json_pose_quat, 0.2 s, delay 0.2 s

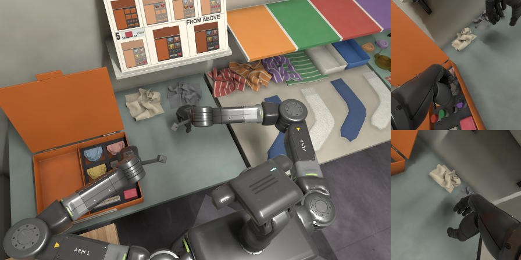R 551 -18 903, -1 -1 -100, 99 14 -1, 46, tips 14 16 124, 21 77 125, 4 78 125, -12 78 122, -28 80 109. L 434 219 914, 0 0 -100, -100 1 0, 13, tips 15 -27 124, 15 -67 125, 6 -43 74, -10 -40 66, -22 -39 59. Base. Camera -23 215 1901, 46 -23 -86, -34 -94 7
{"right": {"position": [0.551, -0.018, 0.903], "rotation": [0.000, -0.657, -0.754, 0.006], "gripper": 0.046, "thumb": [0.014, 0.016, 0.124], "index": [0.021, 0.077, 0.125], "middle": [0.004, 0.078, 0.125], "ring": [-0.012, 0.078, 0.122], "little": [-0.028, 0.080, 0.109]}, "left": {"position": [0.434, 0.219, 0.914], "rotation": [0.000, -0.702, 0.712, 0.000], "gripper": 0.013, "thumb": [0.015, -0.027, 0.124], "index": [0.015, -0.067, 0.125], "middle": [0.006, -0.043, 0.074], "ring": [-0.010, -0.040, 0.066], "little": [-0.022, -0.039, 0.059]}, "base": [0.000, 0.000, 0.000]}

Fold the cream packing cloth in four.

{"right": {"position": [0.563, -0.006, 0.888], "rotation": [-0.001, -0.658, -0.753, 0.003], "thumb": [0.015, 0.016, 0.124]}, "left": {"position": [0.439, 0.201, 0.912], "rotation": [0.000, -0.707, 0.708, 0.001], "gripper": 0.014, "index": [0.014, -0.068, 0.125], "little": [-0.021, -0.039, 0.059]}}
